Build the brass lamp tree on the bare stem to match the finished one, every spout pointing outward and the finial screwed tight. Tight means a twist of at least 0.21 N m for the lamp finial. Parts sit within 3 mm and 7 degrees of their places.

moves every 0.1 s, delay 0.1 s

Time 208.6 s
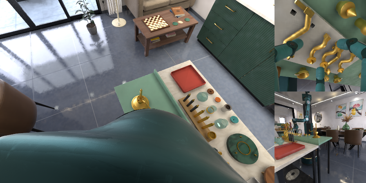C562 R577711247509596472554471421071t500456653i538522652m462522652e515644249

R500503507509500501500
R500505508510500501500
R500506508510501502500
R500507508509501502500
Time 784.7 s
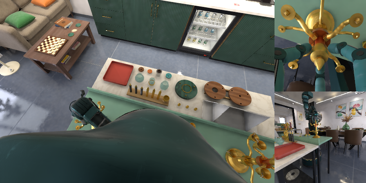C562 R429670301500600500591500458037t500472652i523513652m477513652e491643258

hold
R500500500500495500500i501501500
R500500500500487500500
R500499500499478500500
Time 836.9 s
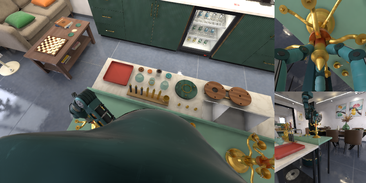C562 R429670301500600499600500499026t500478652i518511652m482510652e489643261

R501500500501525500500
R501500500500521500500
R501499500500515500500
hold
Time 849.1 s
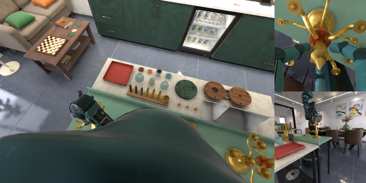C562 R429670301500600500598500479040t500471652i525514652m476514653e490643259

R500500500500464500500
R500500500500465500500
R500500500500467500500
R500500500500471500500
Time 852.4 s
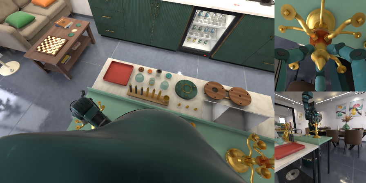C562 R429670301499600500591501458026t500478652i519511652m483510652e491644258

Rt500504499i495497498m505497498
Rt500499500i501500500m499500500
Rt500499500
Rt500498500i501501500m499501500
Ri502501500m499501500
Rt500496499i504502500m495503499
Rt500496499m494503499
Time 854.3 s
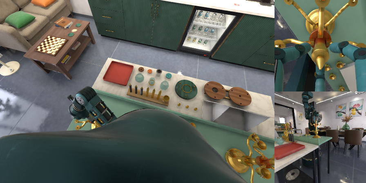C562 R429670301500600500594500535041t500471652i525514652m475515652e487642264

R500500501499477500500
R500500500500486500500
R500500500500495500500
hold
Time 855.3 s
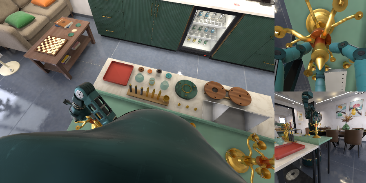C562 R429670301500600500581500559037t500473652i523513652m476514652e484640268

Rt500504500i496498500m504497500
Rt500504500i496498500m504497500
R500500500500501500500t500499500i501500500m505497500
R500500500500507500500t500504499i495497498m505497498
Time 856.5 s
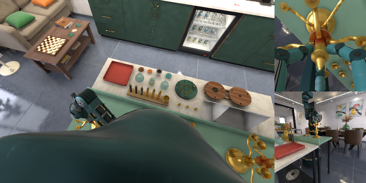C562 R429670301500600499600500504026t500478652i519511652m482510652e489643262

R501500500501527500500i487492493
R501500500500523500500
R501500501500519500500t500512495i486491493m514491492
R501499501500511500500t500514494i484490492m516490491
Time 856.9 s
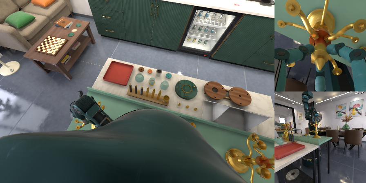C562 R429670301499600500594501467026t500478652i519511652m482510652e491644258

Rt500515493i482489490m518489489
Rt500516493i481488490m519488489
Ri481488490
Rt500512495i486491493m515491492
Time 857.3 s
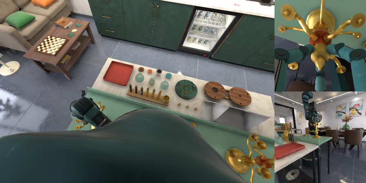C562 R429670301499600500591501458027t500477652i519511652m482511652e491644258

Rt500504499i495497498m505497498
Rt500499500i501500500m499500500
Rt500499500i501501500
Rt500498500i502501500m499501500
Rt500498499m499501499
R500500500t500496499i504502500m495503499
Rt500496500m495503500
Rt500498500i503502500
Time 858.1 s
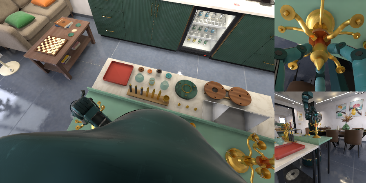C562 R429670301499600500591501458034t500473652i522512652m478512652e491644258

Rm499501500
R500500500500499500500
R500500500500491500500
R500500500500482499500
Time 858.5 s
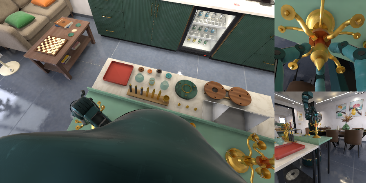C562 R429670301499600500591501459040t500472652i525514652m475514652e491644258

R500500500500474500500
R500500500500469500500
R500501500500466500500
R500500500500464500500
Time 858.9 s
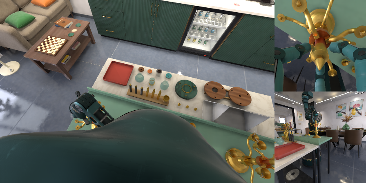C562 R429670301500600500600500491040t500472652i525514652m475514652e490643260

R501500500499465500500
R501500500499467500500
R500500500500471500500
R499499500500476500500
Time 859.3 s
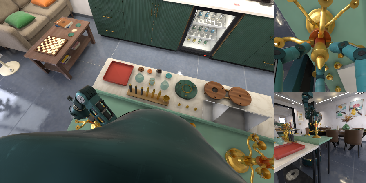C562 R429670301500600500592500539040t500472652i525514652m475514652e487642265

R500500500500486500500
hold
hold
hold
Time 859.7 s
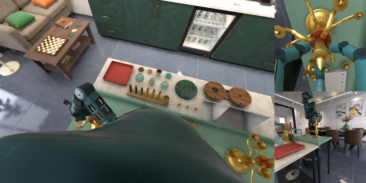C562 R429670301500600500581500559040t500472652i525514652m475514652e485641268

Rt500504500i496498500m504498500
hold
Rt500504500i496498500
Rt500504500i496498500m504498500
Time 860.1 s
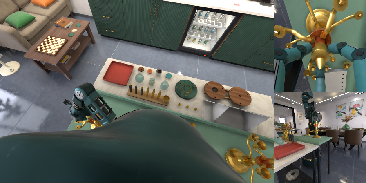C562 R429670301500600500581500559033t500475652i522513652m478513652e484641268

Rt500504500i496498500m504498500
Rt500499500i500500499m504498500
R501500500500504500500i500500499m504498500
R500500500500510500500t500505498i494496497m504498498
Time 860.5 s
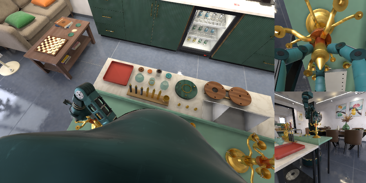C562 R429670301500600500581500559030t500476652i521512653m481511653e484641268

R500500500500517500500t500511496i486492494m511494494
R499500500500523500500t500513495i484491493m514492492
R500499500500527500500t500513495i484491492m514492492
R500499500500529500500t500514494i482490491m516491491
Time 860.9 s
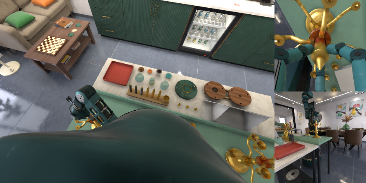C562 R429671301500600500594500535027t500477652i519511652m483510652e486642265

R500499500500530500500t500516493i480489490m518490490
R500499500500530500500t500516493i479488489m519489489
R500499500500529500500
R500499500501528500500
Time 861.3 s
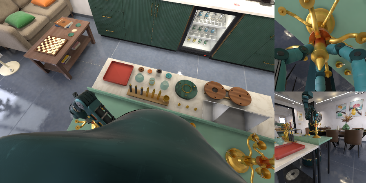C562 R429671301500600499600500494026t500477652i519511652m483510652e489643261

R500499500501526500500
R500499501500522500500
R500499501500516500500
hold
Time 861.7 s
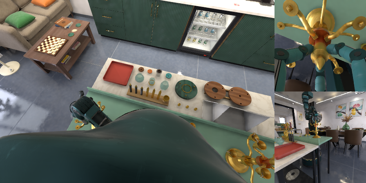C562 R429670301500600499593500462026t500477652i519511652m483510652e491644258

hold
R501500502500501500500m517490490
hold
Rt500509497i489494495m509495496
Rt500501500i499500500m501500500
Rt500499500i501500500m499500500
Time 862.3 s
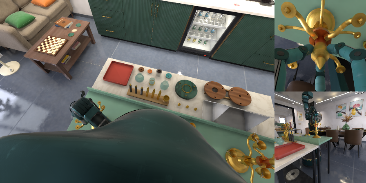C562 R429670301500600500591500459027t500477652i520511652m483510651e491644258

Rt500499500i501501500m499501500
Rt500498499i502501499m499501499
R500500501t500498499i502501500m499501499
Rt500496499i503502500m498501499
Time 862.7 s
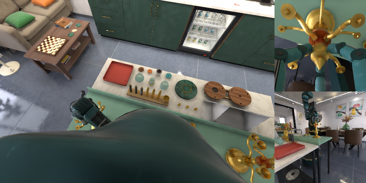C562 R429670301500600500591500458032t500474653i521512652m480511652e491644258

Rt500498500
hold
Rm498501500
R500500499500495500500m497502501
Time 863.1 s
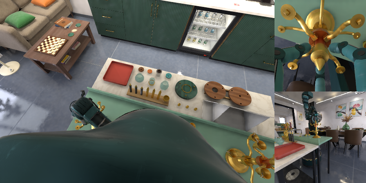C562 R429670301500600500591500458037t500472652i524514652m478512651e491644258

R500500499500487500500
R501500500500478500500
R501500501500471500500i501500500
R500500500500467500500
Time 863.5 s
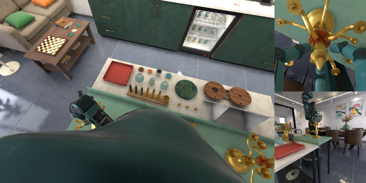C562 R429670301500600500598500479039t500472652i524514652m476514652e491643259

R500500500499465500500
R500499500499464500500
R500499500500465500500
R499500500500469500500
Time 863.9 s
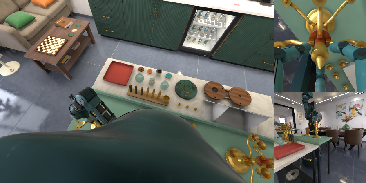C562 R429670301500600500596500529040t500472652i525514652m476514652e488642263

R500500500500473500500
R500500500499481500500
R500500500499491500500
hold
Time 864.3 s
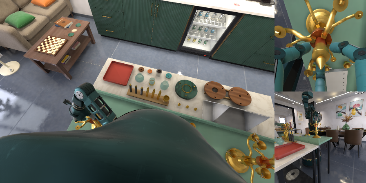C562 R429670301500600500581500559040t500472652i525514652m476514652e485641268

hold
Rt500502500i498499500m502499500
Rt500504500i496498500m504498500
hold
Rt500504500i496498500m504498500
Rt500504500i496498500m504498500
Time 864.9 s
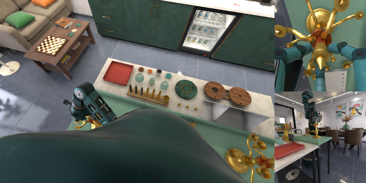C562 R429670301500600499581500559034t500475652i522513652m479512652e484640268

Rt500504500i501500500m504498500
Rt500501500i498499499m501500500
Rt500508497i488493495m510494495
Rt500514493i480488489m518490490
Rt500515493i480488489m518490490
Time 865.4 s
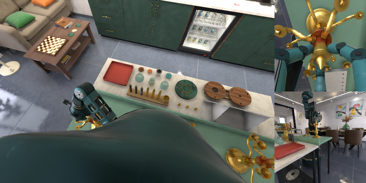C562 R429670301500600500581500559028t500478652i521512652m482511652e484640268

hold
R500499500500501500500t500516493i478487488m519489489
R500500500500506500500t500518491i476486486m522488487
R500500500500510500500t500516492i478487487m520489488
R501500500500508500500t500514493i480488489m518490490
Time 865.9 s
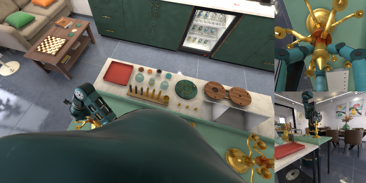C562 R429670301500600499584501555026t500479652i520511652m482510652e485641268

Rt500516492i477487487m521488488
Rt500519491i475485485m523487486
Rt500520490i474485484m524487485
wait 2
R500499501500507500500
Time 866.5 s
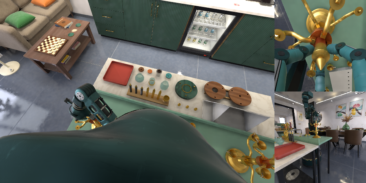C562 R429670301500600499586501551026t500479652i520511652m483510651e485641267

R500499501500511500500
R501499501501509500500
hold
R500499500500502500500
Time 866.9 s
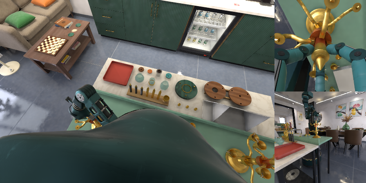C562 R429670301500600500591500542026t500478652i519511652m483510651e486641266

hold
hold
R501499500500507500500
R501499501500512500500
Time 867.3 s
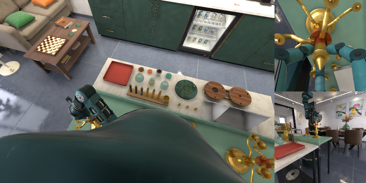C562 R429670301500600500591500541026t500479652i519511652m483510651e486641266

R501499501500510500500
Ri476485485
hold
hold
R501499500500507500500
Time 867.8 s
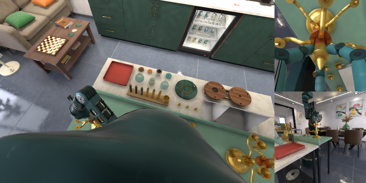C562 R429670301500600499595500532025t500478652i519511652m483510651e487642265

R500499500500512500500
R500499500500510500500
hold
hold
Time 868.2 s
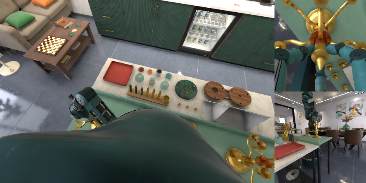C562 R429670301500600499597500523025t500479652i519511652m483510651e488642263

R501500501501506500500i476485485
R501500501501510500500i476485485
R501500501500513500500i476485486
R501500501500512500500i476485485
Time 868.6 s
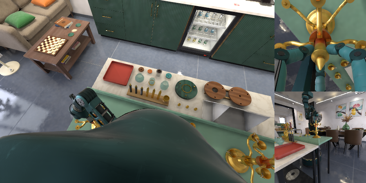C562 R429670301500600500599500517025t500478652i519511652m483510651e489642263

R501500501500508500500i476485485
Ri476485486
Ri477485486
Ri477485486
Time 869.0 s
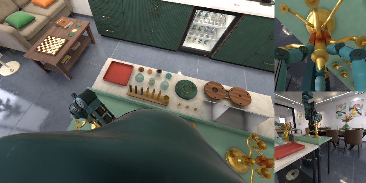C562 R429670301500600500600500507026t500478652i519511652m483510651e489643262

Ri477485486
Ri477485486
R501500501500503500500i477485486m523486485
R501500500500507500500i477485486m523486485
R501500500500510500500i477485486m523486485
R501500500500512500500i477484486m523486485
R501500500500512500500i477484486m523486485
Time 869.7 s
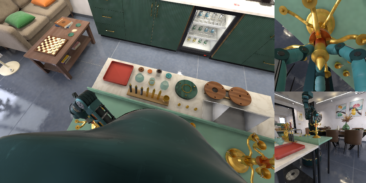C562 R429670301499600500600501501026t500478652i519511652m483510651e490643261

R501500500500509500500i477484485m523486485
Ri477484485m523486485
Ri477484485m523486485
Ri477484485m523486485
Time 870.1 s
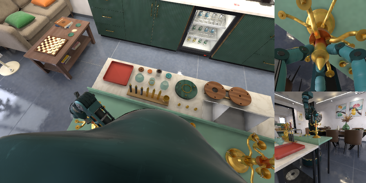C562 R429670301499600500600501492026t500478652i519511652m483510651e490643260

Ri477484485m523485485
Ri477484485m523485485
Rt500516493i482488490m518489490
Rt500505498i494496497m506496497
Rt500499500i501500500m499500500
Rt500499500
R500500501t500499500i501501500m498501500
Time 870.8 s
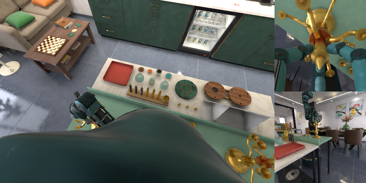C562 R429670301499600500600501491029t500476652i521512652m482511652e490643260

Rt500499500i501501500m498501500
Rt500495499i505503500m494504500
Rt500493499i505503500m493504500
Rt500495500
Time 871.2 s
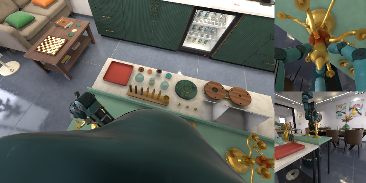C562 R429670301499600500599501490037t500472652i524514652m477513652e490643260

Rm497502501
hold
Ri501501500
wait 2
R500493500t500496500i504502500m496502500
R500486500
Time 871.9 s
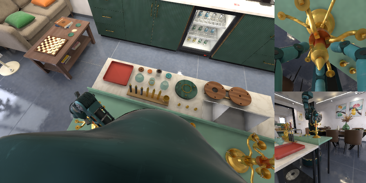C562 R429670301499600500599501490046t500468652i527516652m473516653e490643260

R500480500
R500476500
R500476500500499500500
R501477500501498501500
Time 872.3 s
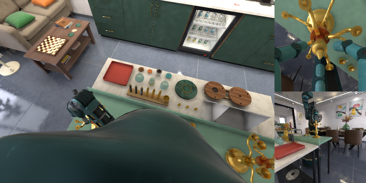C562 R429663301499600500599501490054t500465652i530518652m469518653e487642262

R505481502503495503500
R510484505505492506500
R517487511508490507500
R525489515510489506500
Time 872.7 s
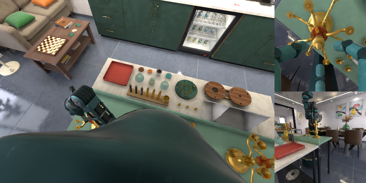C562 R431655302494600504600506497054t500465652i531518652m469518653e487642264

R534497517512489502500
R539507516513489498500
R540517513512488495500
R539522510511487492500
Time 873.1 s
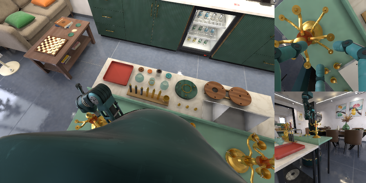C562 R443653309488597519599509514054t500464652i531518652m469518653e494644260

R537525507510487490500
R535527506509487489500
R532528505507487489500
R529527505507487490500
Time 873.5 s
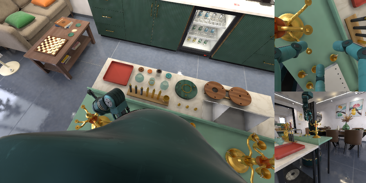C562 R459663313495595531595494532054t500464652i531518652m469518653e501645251

R526526504507486490500
R524525502506485489500
R522524501506485490500
R521522501505486490500
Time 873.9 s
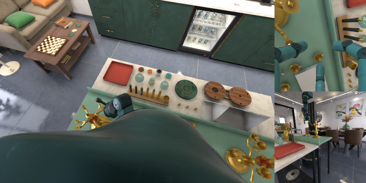C562 R471675315502591541582476551054t500464652i531518652m469518653e505645242

R519521501505486490500
R518519501504485490500
R517518500504484491500
R516518499503484491500
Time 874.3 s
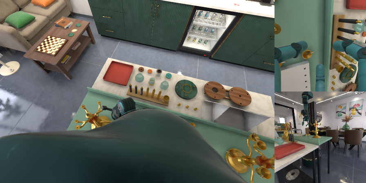C562 R478683315505588547568463563054t500464652i531518652m469518653e506644239

R514517499503484491500
R513516500502484491500
R513516500502484492500
R513515500502484492500
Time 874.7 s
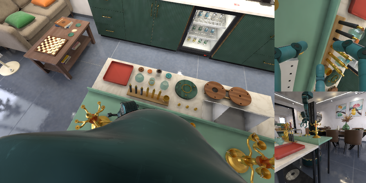C562 R484690315504586551547453575054t500464652i531518652m469518653e506644236

R512514499501484492500
R510513499501484492500
R509513499501484492500
R510511499501483492500
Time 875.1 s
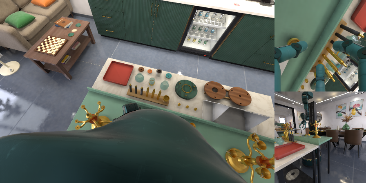C562 R489696315501584554523447582054t500464652i531518652m469518653e506644234

R510510499500483492500
R509510499499484492500
R508510500499484492500
R508509500500484493500
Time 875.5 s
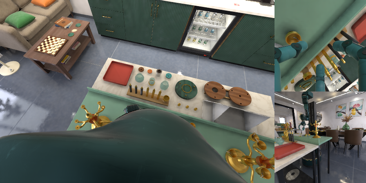C562 R493700314497584554497446584054t500464652i531518652m469518653e506644233

R505506500500490496500
hold
hold
hold
